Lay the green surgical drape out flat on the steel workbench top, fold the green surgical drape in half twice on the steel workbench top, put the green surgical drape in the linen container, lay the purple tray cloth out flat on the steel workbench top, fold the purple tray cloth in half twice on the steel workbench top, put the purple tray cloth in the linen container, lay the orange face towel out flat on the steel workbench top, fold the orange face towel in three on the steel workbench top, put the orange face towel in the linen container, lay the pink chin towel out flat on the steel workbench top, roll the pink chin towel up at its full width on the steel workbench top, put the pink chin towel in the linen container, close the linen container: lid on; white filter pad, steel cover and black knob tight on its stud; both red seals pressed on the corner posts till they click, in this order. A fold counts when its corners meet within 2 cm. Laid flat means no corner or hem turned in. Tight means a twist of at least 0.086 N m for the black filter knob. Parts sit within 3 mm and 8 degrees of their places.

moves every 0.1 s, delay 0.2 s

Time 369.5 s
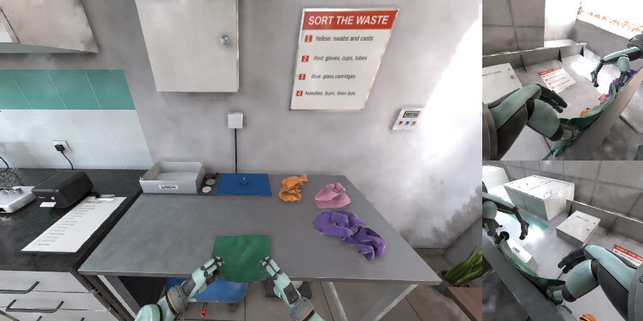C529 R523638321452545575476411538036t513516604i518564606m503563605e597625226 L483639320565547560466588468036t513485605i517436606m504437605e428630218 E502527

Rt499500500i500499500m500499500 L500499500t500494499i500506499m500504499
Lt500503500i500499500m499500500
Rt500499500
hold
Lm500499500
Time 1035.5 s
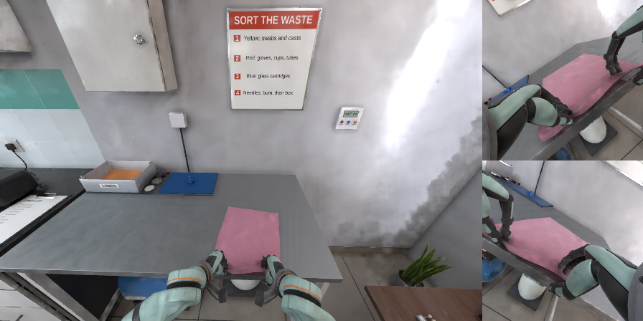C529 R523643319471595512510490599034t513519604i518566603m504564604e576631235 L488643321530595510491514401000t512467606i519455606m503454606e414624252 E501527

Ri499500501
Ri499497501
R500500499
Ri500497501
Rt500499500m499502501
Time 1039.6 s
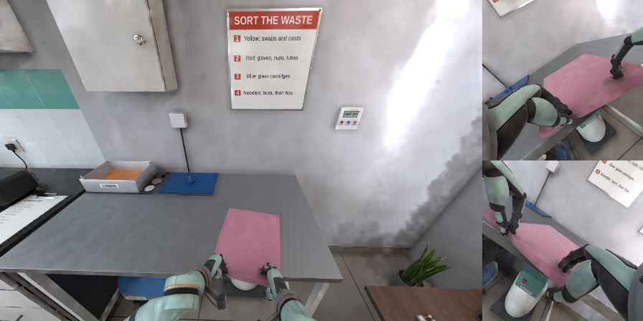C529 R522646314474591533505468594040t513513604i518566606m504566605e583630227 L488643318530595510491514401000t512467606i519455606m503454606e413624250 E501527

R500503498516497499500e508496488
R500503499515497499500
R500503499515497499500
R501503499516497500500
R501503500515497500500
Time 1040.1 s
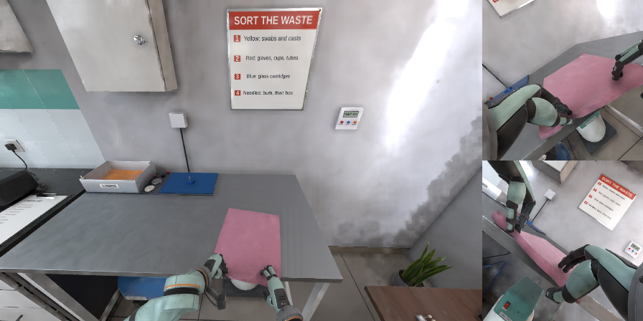C529 R522647314473579556498442581041t513513604i518566606m503566605e589628222 L488643318530595510491514401000t512467606i519455606m503454606e413624250 E501527

R500502501514497500500
R500501503512497500500
R501498507508498500500 L500499499
R501495510504499500500t500503500i500497500m500497500
R501492507503500500500m500499500
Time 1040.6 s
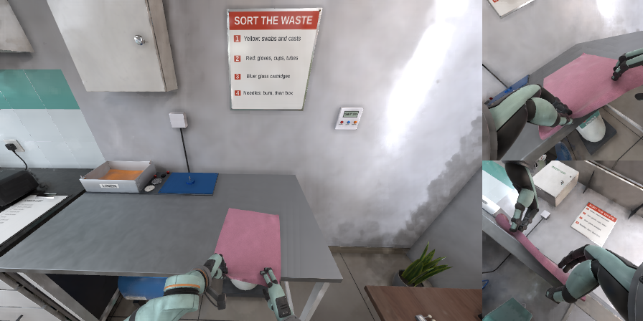C529 R522648316470562572494423564041t513513604i518566606m503566605e587628217 L488643318530595511491514401000t512467606i519455606m503454606e413624250 E501527

R500491501t501508499i500494499m500498499
R500490497t500504500i500495500m500496500 L500498499
R500490496501500500500t500506500i500495500m500492500
R500492496t500503500i500496500m500490500
R500495497t500503500i500495500m500495500
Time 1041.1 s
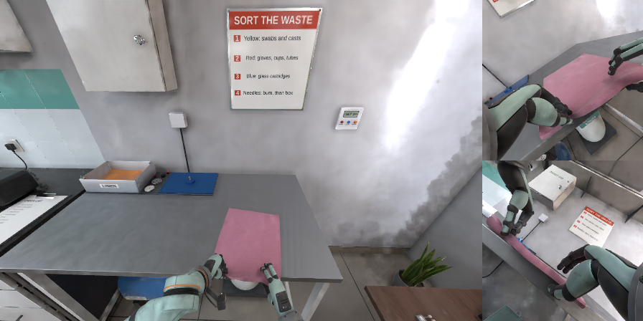C529 R522644318469560574494421562030t513518604i518560605m503563605e587628217 L488643318530595510491514401000t512467606i519455606m503454606e413624250 E501527

Rt500503500i500495500m500496500
hold
Rt500503500
R500498499t500501500i500498500
Rt500506498i500495498m500498499
Rt499500500i500499500m500501500
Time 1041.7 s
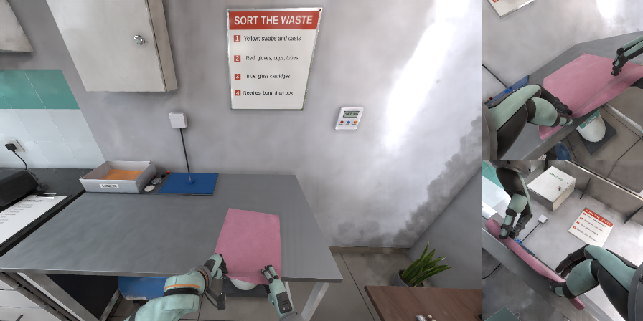C529 R522643317469560574494421561018t513523604i518553605m503554605e587628216 L488643318530595510491514401000t512467606i519455606m503454606e413624250 E501527

Rt500505499i500496499m500498500
Rt501509498i500494498m500497499
Rt500499501i500500501m500500501
Rt500500501i500498501m500496500
Rt499499502m500497501
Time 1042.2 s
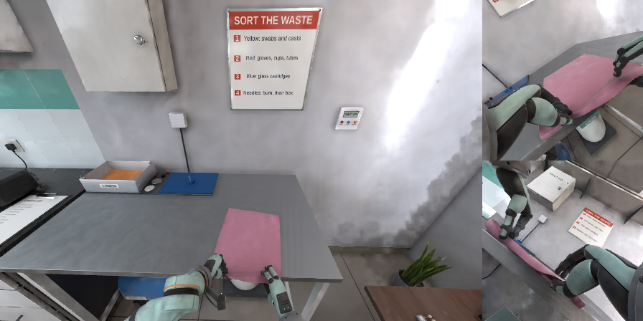C529 R522643317469560574494421561007t513530603i518547604m503552604e587628216 L488643318530595510491514401000t512467606i519455606m503454606e413624250 E501527

R500499498t500503501i500495500m500495500
Rt500504500i500495500m500495500
Rt500506500i500495500m500495500
R500498499t500505500i500495499m500495500
Rt500505500i500494498m500495500
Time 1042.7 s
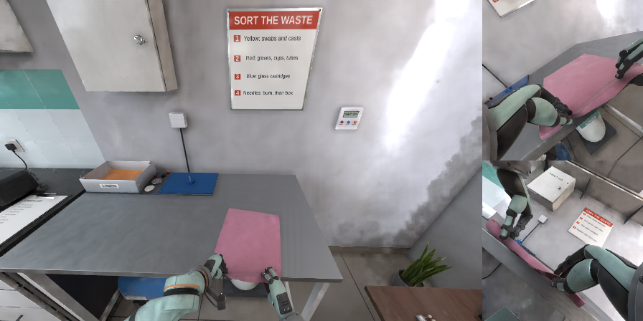C529 R522643316469560574494421561002t513530605i518544606m503547605e587628216 L488643318530595510491514401000t512467606i519455606m503454606e413624250 E501527

Rt500508499m500494499
Rt500503499m500493499
Rt501512496i499494498m501496497
Rt501519493i498489496m501493496
Rt502525490i498486494m501493495
hold
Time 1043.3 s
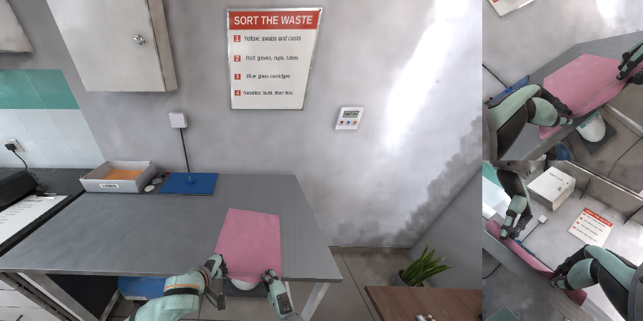C529 R522643316469560574494421561000t513530606i518543606m503542607e587628216 L488643318530595510491514401000t512467606i519455606m503454606e413624250 E501527

hold
hold
Rt503524491
R500499500498501500500
R500497501496501500500 L500498500
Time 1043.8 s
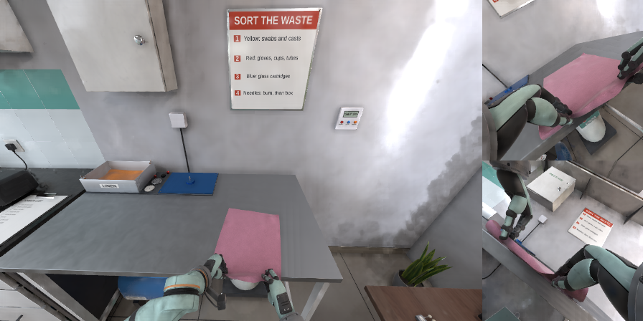C529 R522643316469560574494421561000t512531606i515542605m503543606e587628216 L488643318530595510491514401000t512467606i519455606m503454606e413624250 E501527

R501495502493502500500 L500497501499500500500
R501494504489504500500 L500497502498501500500
R500493505486504500500 L500496503
R500492505485504500500 L499496503499501500500
R501492505485504501500 L500496503498502500500
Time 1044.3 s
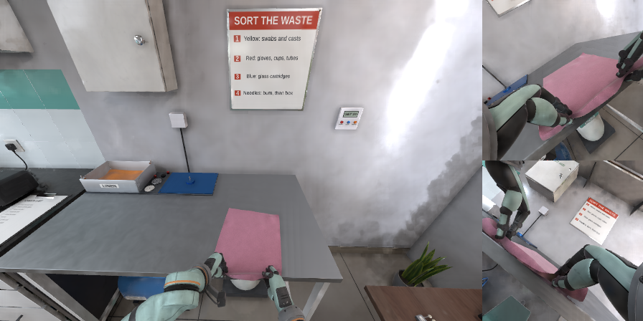C529 R523641318473571565498432573000t512531606i515542605m503543606e586629219 L488642319530595509490512401000t512467606i519455606m503454606e413624252 E501527

R501493505485504501500 L500495504497502500500
R500493505485504501500 L500495504496502501500
R501492506485503502500 L500495504495501501500
R502492508485503502500 L501494505494501501500
R502492509485503502500e485503521 L501494505494502501500
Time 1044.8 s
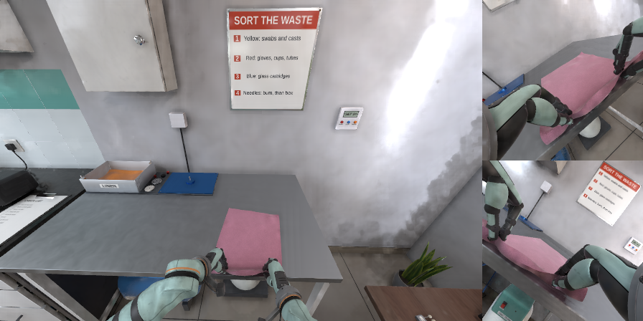C529 R523639320475585546504453588000t512531606i515542605m503543606e584630226 L488640321530595502487506401000t512467606i519455606m503454606e413622255 E501527

R501492508485503503500e483503521 L501495506494502501500
R501492508485503503500e482502522 L501496506494501501500
R501493508485503502500e486500525 L502495505493501501500
R501495507485503502500e491497527 L502496505493502501500
R502496507485503502500e493496527 L501497506494501501500
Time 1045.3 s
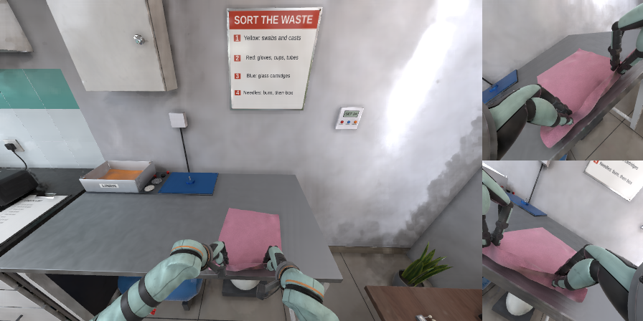C529 R524636324473594522511480597000t512531606i515542605m503543606e575631236 L488638324528595490485494401000t512467606i519455606m503454606e416620263 E501527

R502496507485503502500e494495527 L501498506494500501500
R502497506485502502500e495494526 L501498506493500501500
R502498506485502502500e496493525 L501498506493500502500
R501498505487502502500e497493523 L501498505494500501500
R501498503490502502500e499494517 L501498503496500501500
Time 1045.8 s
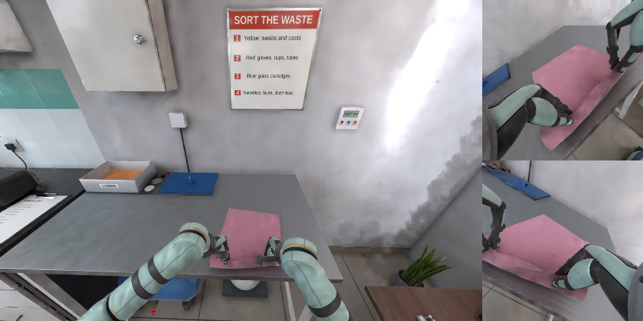C529 R525636328469595493516512598000t512531606i515542605m503543606e571628254 L489638327526594476484479403000t512467606i519455606m503454606e419617272 E501527

R501498501494501501500e500496511 L501498501497500501500
hold
R500498499
hold
hold
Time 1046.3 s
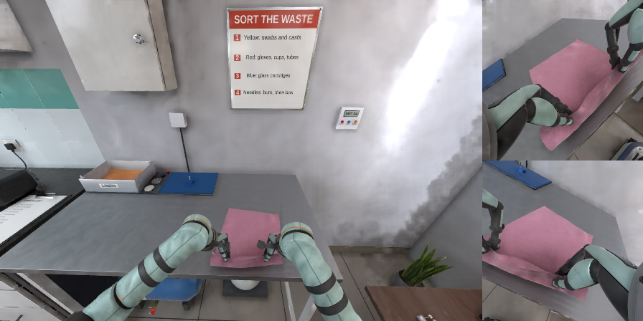C529 R525636328467593484517523596000t512531606i515542605m503543606e571626258 L489637328525592471484474405000t512467606i519455606m503454606e420615274 E501527

R500499500497500500500e501497505 L500499501498500500500
R500499501494500501500e503495510 L501499502495500501500
R501500503491500502500e505492516 L501499504491500502500
R502500505488500502500e507489521 L501499506488500502500
R502500505486500503500e507487523 L502498507486500502500
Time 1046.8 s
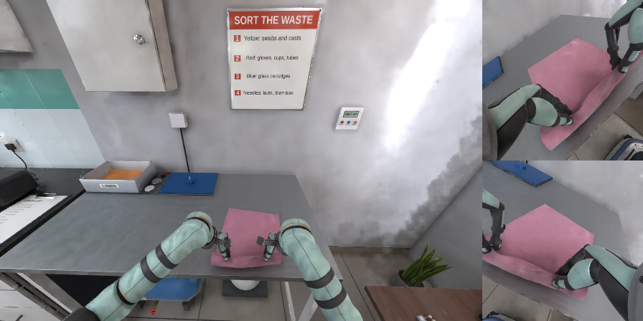C529 R525636329466591476517531594000t512531606i515542605m503543606e572624263 L489637329523590464484467407000t512467606i519455606m503454606e422614278 E501527

R502500505485500503500e504487521 L502499507486500503500
R502502504486500503500e505487520 L501500507487500503500
R501503504487500503500e508486519 L501500507489500502500
R501503503489500502500e505489515 L501501505491500501500
R501501501493500501500 L501500503494500501500
